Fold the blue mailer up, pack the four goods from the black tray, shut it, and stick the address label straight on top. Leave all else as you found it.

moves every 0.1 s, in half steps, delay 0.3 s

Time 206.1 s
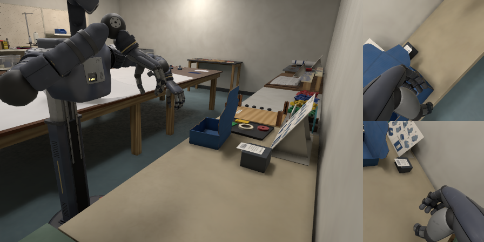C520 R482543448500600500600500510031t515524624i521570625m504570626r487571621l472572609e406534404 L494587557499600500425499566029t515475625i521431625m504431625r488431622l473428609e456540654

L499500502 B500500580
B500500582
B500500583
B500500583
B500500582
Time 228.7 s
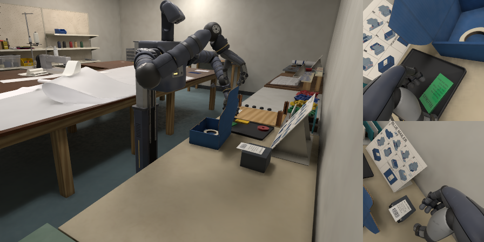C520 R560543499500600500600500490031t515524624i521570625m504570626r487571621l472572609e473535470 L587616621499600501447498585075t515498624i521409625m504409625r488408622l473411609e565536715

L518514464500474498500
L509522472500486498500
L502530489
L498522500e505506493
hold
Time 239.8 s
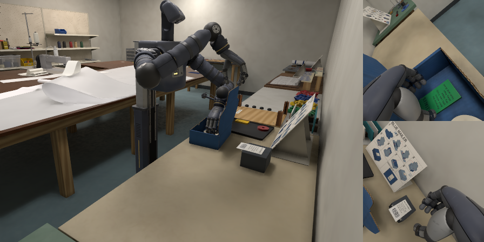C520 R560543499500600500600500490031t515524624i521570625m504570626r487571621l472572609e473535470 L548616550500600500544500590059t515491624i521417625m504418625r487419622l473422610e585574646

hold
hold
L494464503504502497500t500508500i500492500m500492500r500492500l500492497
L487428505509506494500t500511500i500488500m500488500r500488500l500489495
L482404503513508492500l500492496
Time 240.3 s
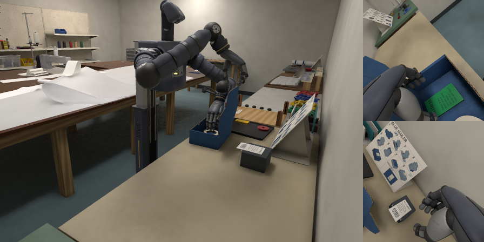C520 R560543499500600500600500490031t515524624i521570625m504570626r487571621l472572609e473535470 L548612550500600500544500590069t515495624i521411625m504412625r487411622l473410609e586572645

L483396505513508492500l499495498
L483390505513508492500
L485390505513510494500
L487388505513510494500l500498499
L489388504513510494500
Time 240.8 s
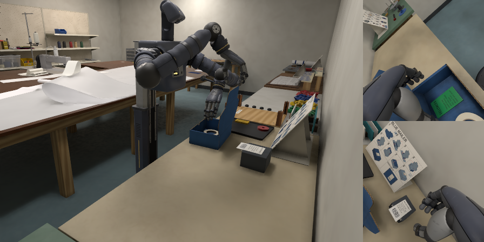C520 R559543499500600500600500490031t515524624i521570625m504570626r487571621l472572609e473535470 L545590552506599509549489587092t515506624i521399625m504400625r487400622l473402606e592558633

L491390504511510494500
L491390504509510494500e501408459
L492388503509512494500e500392469
L503396504508514497500e498386490
L536432510502514502500e507430525
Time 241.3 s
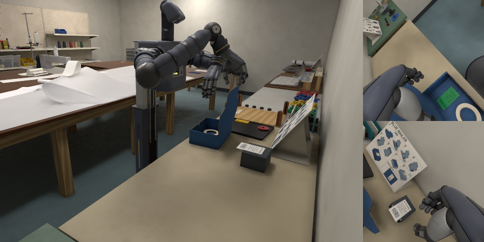C520 R560543499500600500600500490031t515524624i521570625m504570626r487571621l472572609e473535470 L542563553513598517555478580092t515506624i521399625m504400625r487400622l472400604e594542622

L574470517494512509500e519494560
L602496524488510512500
L613508526486508513500
L613510526488506512500
L609512527488504510500
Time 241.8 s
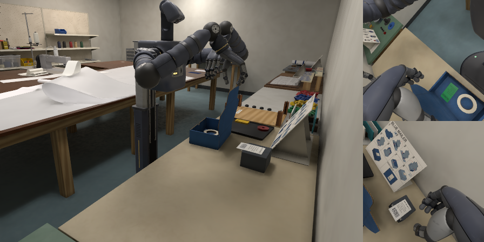C520 R559543499500600500600500490031t515524624i521570625m504570626r487571621l472572609e473535470 L551542556515598516565478572092t515506624i521399625m504400625r487400622l472399604e597525628

L607512531490502510500
L606512535490502510500
L604516544491502508500
L597520553
L583524564503496495500e498502553
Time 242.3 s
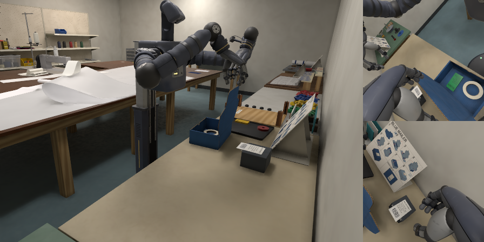C520 R559543499500600500600500490031t515524624i521570625m504570626r487571621l472572609e473535470 L578544562505600506570493571092t515506624i521399625m504400625r487400622l472399604e599533642

L570532572512492490500e496498556
L561540576517488485500e495496552
L557548577521486482500e492500554
L556558571521482482500
L556566563517480485500
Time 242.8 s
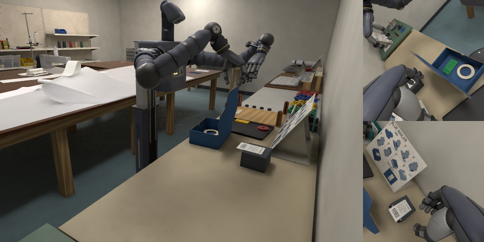C520 R560543499500600500600500490031t515524624i521570625m504570626r487571621l472572609e473535470 L604552579505600507568491573092t515506624i521399625m504400625r487400622l472399604e598536659

L556578549507482493500
L555588535496482499500
L553594525489482504500
L550596519485482507500
L548600516483482507500
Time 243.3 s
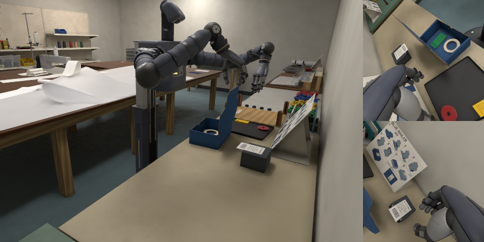C520 R559543499500600500600500490031t515524624i521570625m504570626r487571621l472572609e473535470 L620570596514597521553475581092t515506624i521399625m504400625r487400622l472399604e595542671

L543602512481484508500
L539604511481486508500
L534604508483488507500
L525604505489492506500
L514596501492494503500
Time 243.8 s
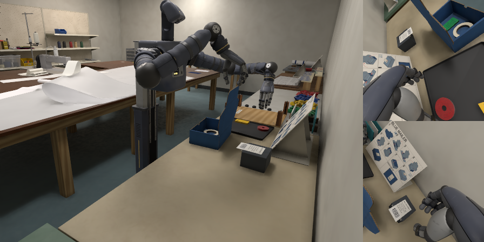C520 R560543499500600500600500490031t515524624i521570625m504570626r487571621l472572609e473535470 L632594600505599510541489590092t515506624i521399625m504400625r487400622l472399604e592551674

L506574501
L502550500
L500524500
hold
hold
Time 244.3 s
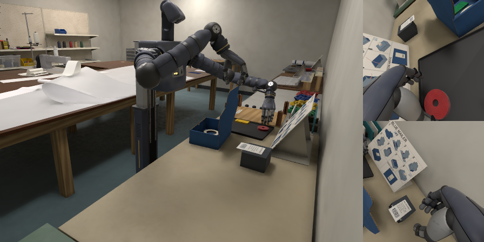C520 R560543499500600500600500490031t515524624i521570625m504570626r487571621l472572609e473535470 L638620601499600500535500594092t515506624i521399625m504400625r487400622l472399604e589562670

hold
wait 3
L498498498
hold
hold
hold
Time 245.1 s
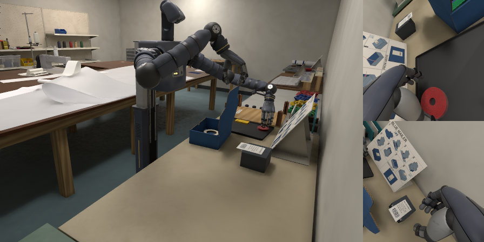C520 R560543499500600500600500490031t515524624i521570625m504570626r487571621l472572609e473535470 L638623601500600500535500594092t515506624i521399625m504400625r487400622l472399604e588563669

L500518500
L500536500
L500544500
L500540500
L500526500
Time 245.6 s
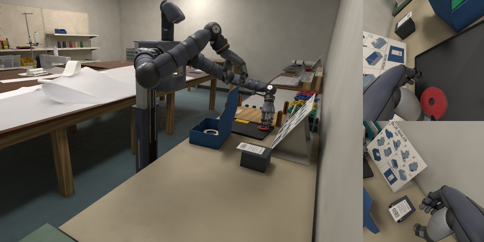C520 R560543499500600500600500490031t515524624i521570625m504570626r487571621l472572609e473535470 L637626601500600500535500594092t515506624i521399625m504400625r487400622l472399604e588565668

hold
hold
hold
Lt500495500i500504500m500504500r500504500l500503502
Li500505500m500505500r500505500l500504502
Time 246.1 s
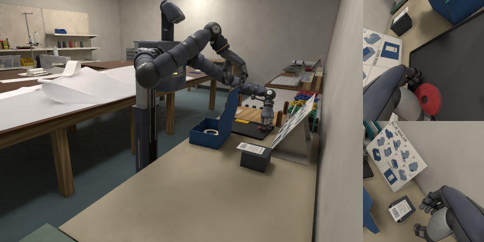C520 R560543499500600500600500490031t515524624i521570625m504570626r487571621l472572609e473535470 L637632601500600500535500594092t515506624i521399625m504400625r487400622l472399604e587567666

Lt500495500i500505500m500505500r500505500
Lt500495500i500505500m500506500r500505500l500503501
Lt500495500i500505500m500506500r500505500l500504502
Lt500495500i500505500m500505500r500505500l500502501
Lt500495500i500505500m500505500r500505500l500506502
Lt499495500i500505500m500505500r500505500
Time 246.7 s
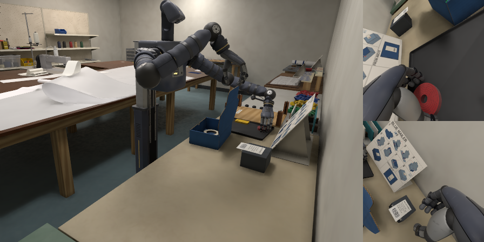C520 R560543499500600500600500490031t515524624i521570625m504570626r487571621l472572609e473535470 L637632600500600500535500594076t515498624i521408625m504407625r487408622l472405607e587567666

Lt499495500i500505500m500505501r500505500l500504501
Lt499500500i500505500m500505501r500505500l500506500
Lt500497500i500501500m500501500l500504500
Lt501489500i500504500m500502500
Lt502481499i500506500m500503499
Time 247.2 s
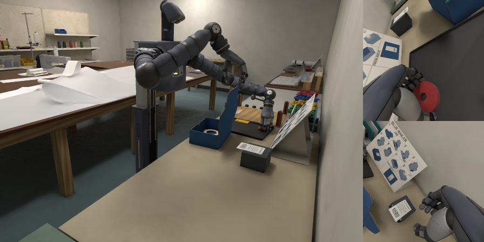C520 R559543499500600500600500490031t515524624i521570625m504570626r487571621l472572609e473535470 L637632600500600500535500594066t515494624i521414625m504413625r487416622l472413609e587567666

Lt501481499i500508500m500504500
L500498500t501482499i500510500m500507500r500502500l500502500
L500478500i500511500
L500454500m500508499e508478519
L500432500m500507499r500502500e508470523
L498426500e508470521
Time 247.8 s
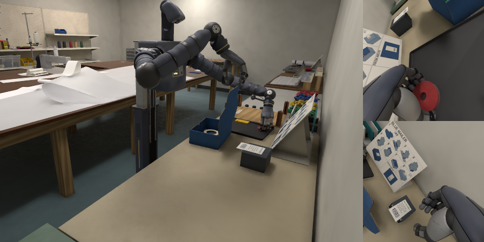C520 R560543499500600500600500490031t515524624i521570625m504570626r487571621l472572609e473535470 L637632601500600500535500594064t515491625i521414626m504412625r487417622l472416609e587567666

L498450500
L500482500
hold
hold
L492466501500498500500
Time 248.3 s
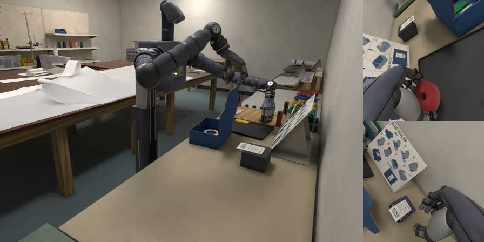C520 R559543499500600500600500490031t515524624i521570625m504570626r487571621l472572609e473535470 L637617601500600500535499594063t516492625i521414626m504413625r487418622l472418609e589561671

L482428501500496500500
L476404500500496500500
L471396497498496500500t499482498i499510499r501502500
L466394492498494500500
L463396487500494502500e504464520
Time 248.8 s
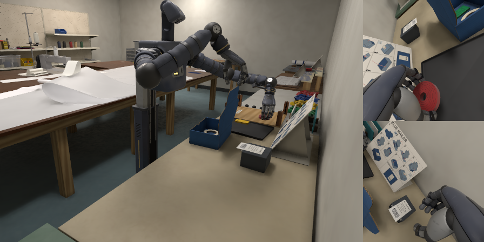C520 R560543499500600500600500490031t515524624i521570625m504570626r487571621l472572609e473535470 L636610601500600500533500594063t516492625i521414626m504413625r487418622l472418609e589558674

L458398481500496502500e508460511
L455400476500496500500
L449404469
L447408465500498502500
L441416458500498502500
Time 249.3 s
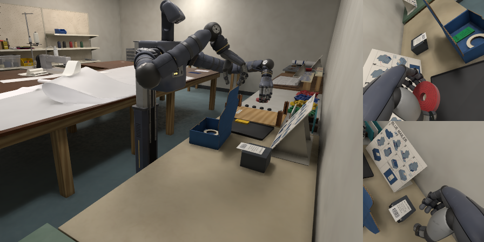C520 R560543499500600500600500490031t515524624i521570625m504570626r487571621l472572609e473535470 L625579597500600500529500596064t515492624i521415625m504413625r488418622l472418609e590547681

L436424453
L429434446
L426444439498500500500
L428456428496500501500e519482448
L429466422494502503500e517484440
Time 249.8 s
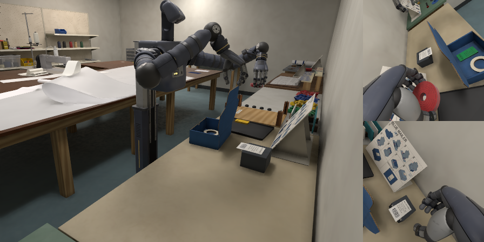C520 R560543499500600500600500490031t515524624i521570625m504570626r487571621l472572609e473535470 L611558588500600500527500596064t515492624i521415625m504413625r488418622l472418609e593542676

L428474420494504503500t501481499r500502500e516486432
L423480425
L411490445498498500500
L399498470502492500500
L391506496506486499500
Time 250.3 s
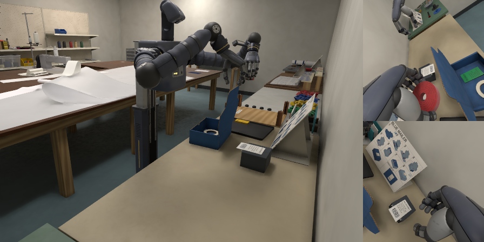C520 R560543499500600500600500490031t515524624i521570625m504570626r487571621l472572609e473535470 L589546567499600498528503596064t515492624i521415625m504413625r488418622l472418609e598537657

L390512508510482498500
L394524508510480498500
L402538498508482499500
L422564486502488500500
L443586480498492502500
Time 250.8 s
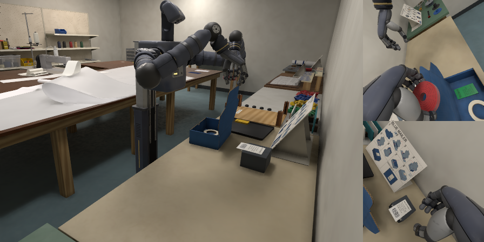C520 R560543499500600500600500490031t515524624i521570625m504570626r487571621l472572609e473535470 L564547562500600502520498598063t515492625i521415625m504413625r487418622l472418609e599534650

L460600479496496503500
L470604481496498501500
L475606484496498501500
L477608486496498501500
L481610487496498501500e479566510
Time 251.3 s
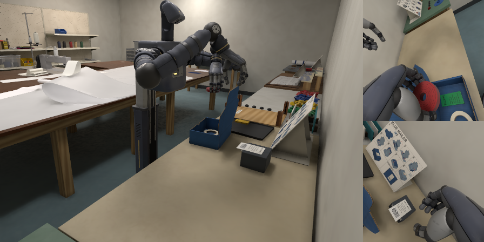C520 R559543499500600500600500490031t515524624i521570625m504570626r487571621l472572609e473535470 L545565559500600504509496600063t515492625i521415625m504413625r487418622l472418609e598541640

L486610488
L493612493498498498500
L495612497
L498608500498500500500
L500602500
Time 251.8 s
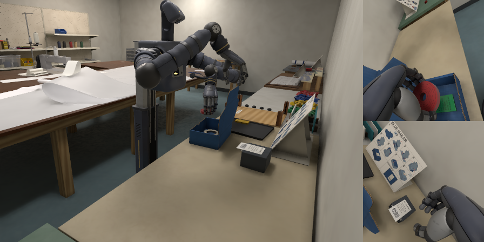C520 R560543499500600500600500491031t515524624i521570625m504570626r487571621l472572609e473535470 L539598555500600501507499600063t515492625i521415625m504413625r487418622l472418609e591563641

L502588500e479536518
L500572500e484526511
L500548500
L500528502
hold
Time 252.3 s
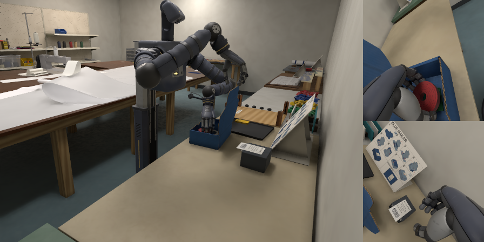C520 R560543499500600500600500490031t515524624i521570625m504570626r487571621l472572609e473535470 L539623555499600500507500600063t515492625i521415625m504413625r487418622l472418609e586574646

hold
hold
L500504500t500486499i499507500m501505499
Lt500495500i500503500m500502500r500501500
Lt500501500i500499500m500499500r500499500l500499500
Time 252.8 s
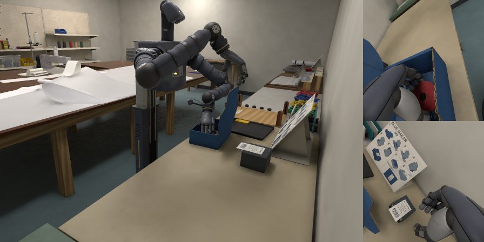C520 R559543499500600500600500490031t515524624i521570625m504570626r487571621l472572609e473535470 L539630554500600500507500600064t515492625i521415625m504413625r487419622l472418609e584576647

Lt500502500i500498500m500498500r500497500l500497500
Lt500503500i500497500m500496500r500496500l500496500
Lt500504500i500496500m500496500r500495500l500496500
Lt500509500i500490500m500492500r500486500l501490498
Li500492500
Ll500494498
Ll499496498
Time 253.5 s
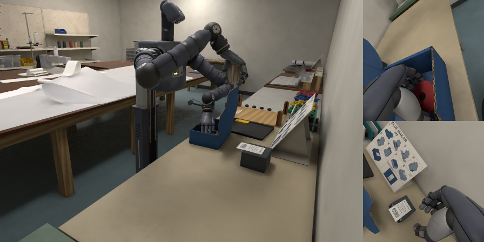C520 R560543499500600500600500490031t515524624i521570625m504570626r487571621l472572609e473535470 L539630555500600500507500600074t515497625i521410625m504408625r487413622l472412609e584576647

L500492500
L500462500l500498499
L500432500
L500416500
L500420500
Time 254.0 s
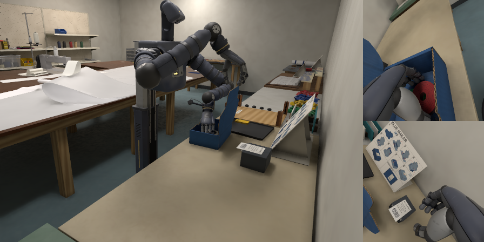C520 R560543499500600500600500490031t515524624i521570625m504570626r487571621l472572609e473535470 L539629555500600500507500600086t515504624i521403625m504403625r487402622l472402606e584576647

L500450500
L500482500
hold
hold
L500466500t500504500i500496500m500496500r500496500l500497499e512476490
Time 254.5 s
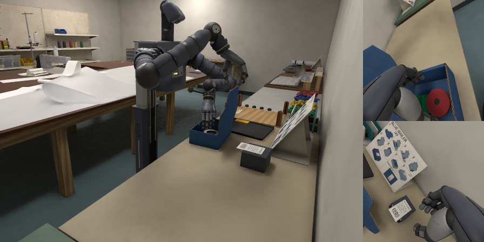C520 R560543499500600500600500490031t515524624i521570625m504570626r487571621l472572609e473535470 L539612555500600500507500600086t515504624i521403625m504403625r487402622l472402605e588569644

L500428502t500508499i500491499m500491500r500492500l500494497
L503402504498498498500i500493499r500492500
L505394507t500504499l500497498
L510388510
L515388514500498502500
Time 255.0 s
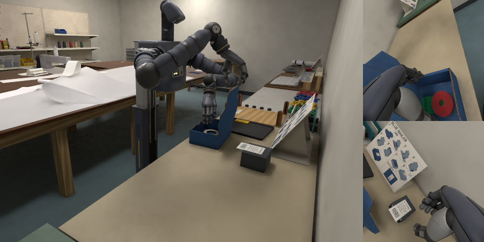C520 R560543499500600500600500490031t515524624i521570625m504570626r487571621l472572609e473535470 L539599555500600499506501600096t515510624i521395624m504395625r487395622l472397603e592562642

L519390517500496502500
L522392520500496500500e517424505
L527396524500494500500
L537400526500492500500
L559414522502484500500
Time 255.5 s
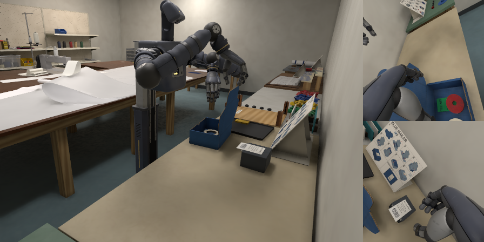C520 R560543499500600500600500490031t515524624i521570625m504570626r487571621l472572609e473535470 L543572558500600498504502600096t515512623i521395624m504394625r487393622l473399604e596549640

L580430516502474500500
L595446509502466502500
L603456505502462502500
L606464511502464500500
L602472524504468499500
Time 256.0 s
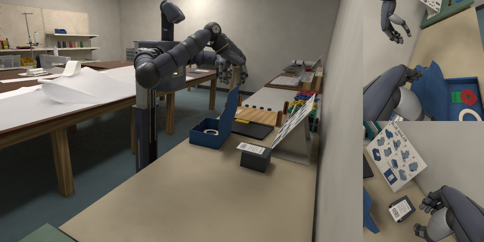C520 R560543499500600500600500490031t515524624i521570625m504570626r487571621l472572609e473535470 L561547564500600499485501599096t515512623i521395624m504394625r487393622l473399604e599531650

L587488551509478502500
L568502579513492504500
L556520591521502506500
L550532593530506511500
L547540589533508512500e485502552
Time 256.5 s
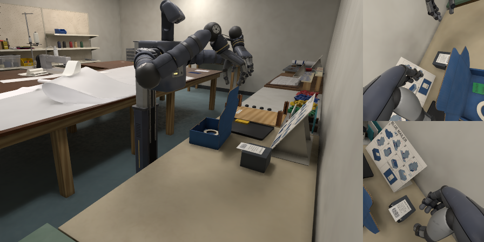C520 R560543499500600500600500490031t515524624i521570625m504570626r487571621l472572609e473535470 L586542574497600505462494592096t515512623i521395624m504394625r487393622l473399604e598529663

L546546585530508511500
L544556581522504508500
L539566580513500504500
L534576575502490498500
L529584568493478493500
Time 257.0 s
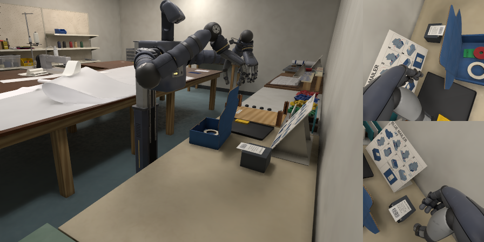C520 R560543499500600500600500490031t515524624i521570625m504570626r487571621l472572609e473535470 L598553599489595531469467589096t515512623i521395624m504394625r487393622l473399604e593531679

L523586561488472490500
L518586552485468486500
L514584544485466486500
L514582540486466488500
L513584538484466489500
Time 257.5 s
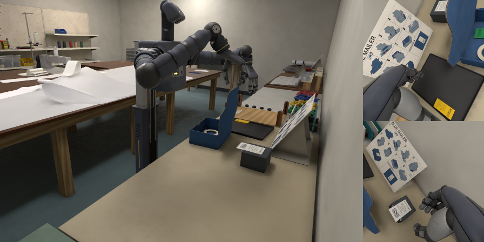C520 R560543499500600500600500491031t515524624i521570625m504570626r487571621l472572609e473535470 L606576616489597523451475583096t515512623i521395624m504394625r487393622l473399604e579536701

L511586537483466487500
L508594533485466486500
L507600529486468488500
L504602522488476492500
L503598514493484493500
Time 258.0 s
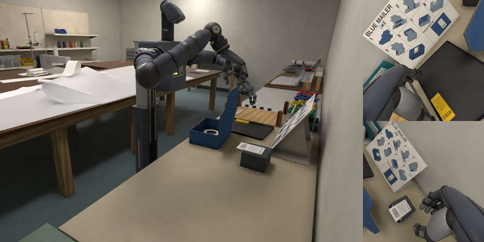C520 R559543499500600500600500490031t515524624i521570625m504570626r487571621l472572609e473535470 L610599626496600507425493565096t515512623i521395624m504394625r487393622l473399604e567534713

L501578506
L500552502
L500524500
hold
hold
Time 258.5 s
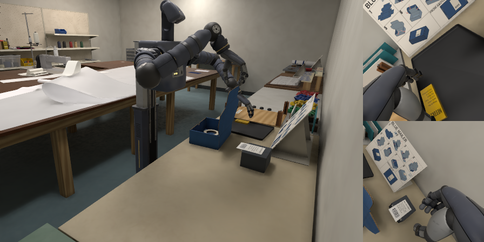C520 R560543499500600500600500490031t515524624i521570625m504570626r487571621l472572609e473535470 L611622629500600500417500555096t515512623i521395624m504394625r487393622l473399604e567540712

L500516500
L502536500
L500544500e512514488
L500540500e510514488
L502524500
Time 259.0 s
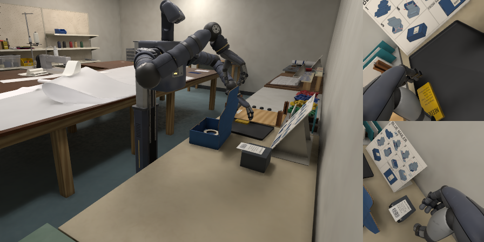C520 R559543499500600500600500490031t515524624i521570625m504570626r487571621l472572609e473535470 L611625629500600500417500555096t515512623i521395624m504394625r487393622l473399604e568541712

hold
hold
L500500500
Lt500496501i500504501m500505500r500504500l499504502
Lt500495501i500505501r500505500l499505503
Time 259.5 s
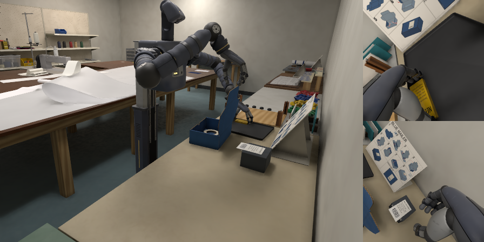C520 R559543499500600500600500490031t515524624i521570625m504570626r487571621l472572609e473534470 L611632629500600500417500555096t515512623i521395624m504394625r487393622l473399604e569544710

Li500507501m500506500l500505503
Lt500494500i500505500m500506500r500504500l500505502
Lt500494500i500504500m500506500r500504500
Lt500499501i500499500m500506501r500504500l500505501
Lt500498500i500501500m500501500r500505500l500503500
Lt500490501i500505500m500502500r500507500l500496499
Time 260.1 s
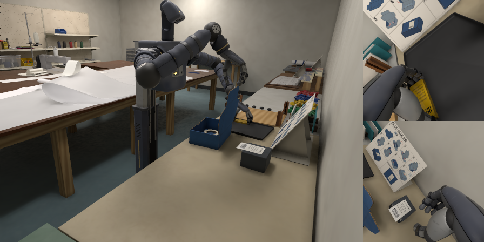C520 R560543499500600500600500490031t515524624i521570625m504570626r487571621l472572609e473534470 L611632629500600500417500555090t515506624i521402626m504400625r487399622l473407608e569544710

Lt500482501i500508501m500503500
Lt500478501i500510501m500505500r500502500l499493498
L500496500t499479501m500506500r500502500
L500478500i500511501r501503500
L500454500
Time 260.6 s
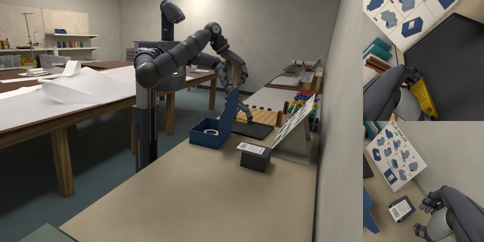C520 R560543499500600500600500490031t515524624i521570625m504570626r487571621l472572609e473534470 L611632629500600500417500555086t516503624i521403625m504403625r487404622l473410609e569544710

L500432500r500504501
L498426500
L498450500
hold
hold
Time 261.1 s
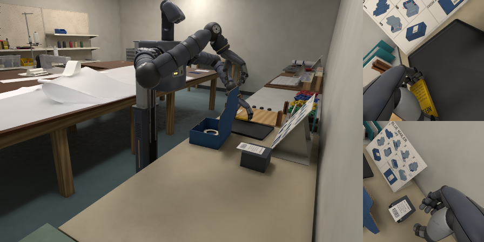C520 R560543499500600500600500490031t515524624i521570625m504570626r487571621l472572609e473534470 L611623629500600500417500555084t515503624i521404625m504403625r488403621l472407608e568540712

hold
hold
L492468489500504500500
L483436477500510500500
L478414468500516500500r501503500
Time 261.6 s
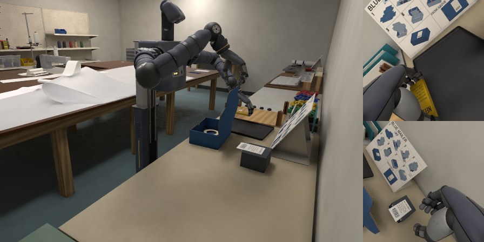C520 R560543499500600500600500490031t515524624i521570625m504570626r487571621l472572609e473534470 L611617629500600500417500555084t515503624i521404625m504403625r487403622l472407608e567537713

L474406460500518500500
L474404456500520500500
L473406454500520502500
L472408450500522502500
L472410446500524500500
